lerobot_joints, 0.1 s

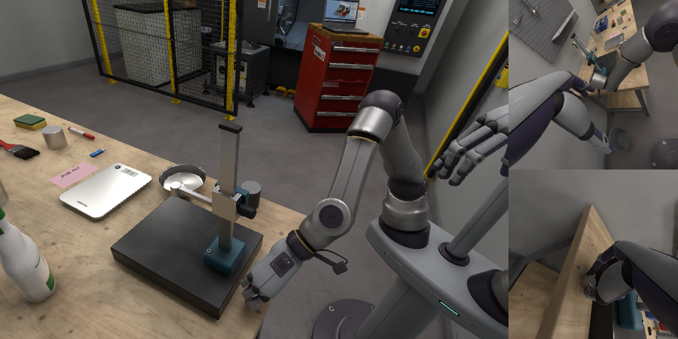R joints -9 35 108 -109 31 76, 646 -203 922, 17 -39 -91, 96 27 6, 1, tips 16 33 137, 24 69 138, 6 33 89, -11 28 78. L joints -67 11 83 -29 74 36, 318 -43 1257, 0 0 -100, -86 51 0, 106, tips 17 12 136, 28 -115 137, 6 -116 138, -18 -116 134. Camera 870 30 1496, -51 -63 -59, -82 57 9
{"right_j1.pos": -8.6, "right_j2.pos": 35.3, "right_j3.pos": 108.2, "right_j4.pos": -109.2, "right_j5.pos": 30.5, "right_j6.pos": 75.8, "right_grip.pos": 1, "right_thumb_x.pos": 15.7, "right_thumb_y.pos": 33.4, "right_thumb_z.pos": 136.6, "right_index_x.pos": 24.0, "right_index_y.pos": 68.8, "right_index_z.pos": 138.0, "right_middle_x.pos": 5.5, "right_middle_y.pos": 32.7, "right_middle_z.pos": 89.0, "right_ring_x.pos": -10.9, "right_ring_y.pos": 28.4, "right_ring_z.pos": 78.4, "left_j1.pos": -66.8, "left_j2.pos": 11.1, "left_j3.pos": 83.4, "left_j4.pos": -29.5, "left_j5.pos": 73.6, "left_j6.pos": 36.3, "left_grip.pos": 100, "left_thumb_x.pos": 16.5, "left_thumb_y.pos": 12.1, "left_thumb_z.pos": 135.8, "left_index_x.pos": 28.4, "left_index_y.pos": -114.9, "left_index_z.pos": 137.3, "left_middle_x.pos": 5.5, "left_middle_y.pos": -115.6, "left_middle_z.pos": 137.8, "left_ring_x.pos": -17.6, "left_ring_y.pos": -116.1, "left_ring_z.pos": 133.8}

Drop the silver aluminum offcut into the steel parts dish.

{"right_j1.pos": -8.6, "right_j2.pos": 35.3, "right_j3.pos": 108.2, "right_j4.pos": -109.2, "right_j5.pos": 30.5, "right_j6.pos": 75.8, "right_grip.pos": 0, "right_thumb_x.pos": 18.7, "right_thumb_y.pos": 46.5, "right_thumb_z.pos": 132.7, "right_index_x.pos": 23.1, "right_index_y.pos": 55.3, "right_index_z.pos": 132.9, "right_middle_x.pos": 5.5, "right_middle_y.pos": 31.7, "right_middle_z.pos": 84.0, "right_ring_x.pos": -10.9, "right_ring_y.pos": 27.4, "right_ring_z.pos": 73.4, "left_j1.pos": -66.8, "left_j2.pos": 11.1, "left_j3.pos": 83.4, "left_j4.pos": -29.5, "left_j5.pos": 73.6, "left_j6.pos": 36.3, "left_grip.pos": 100, "left_thumb_x.pos": 16.5, "left_thumb_y.pos": 12.1, "left_thumb_z.pos": 135.8, "left_index_x.pos": 28.4, "left_index_y.pos": -114.9, "left_index_z.pos": 137.3, "left_middle_x.pos": 5.5, "left_middle_y.pos": -115.6, "left_middle_z.pos": 137.8, "left_ring_x.pos": -17.6, "left_ring_y.pos": -116.1, "left_ring_z.pos": 133.8}
